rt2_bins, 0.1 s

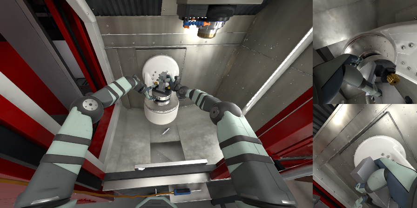R 775 -20 1205, 27 96 -1, 96 -27 0, 39, tips 10 14 105, 16 74 107, 3 58 104, -10 67 102. L 740 13 1117, 60 -77 -23, 14 -18 97, 81, tips 13 10 103, 18 -90 104, 3 -90 105, -11 -90 102. Base. Head 0 43. Camera 148 -1 1565, 72 0 -69, 0 -100 0

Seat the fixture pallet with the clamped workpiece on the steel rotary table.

0 128 128 128 126 127 127 178 128 128 128 128 128 128 128 128 128 128 124 127 128 128 128 128 128 128 24 128 128 128 128 128 128 128 128 128 128 128 128 128 128 128 128 128
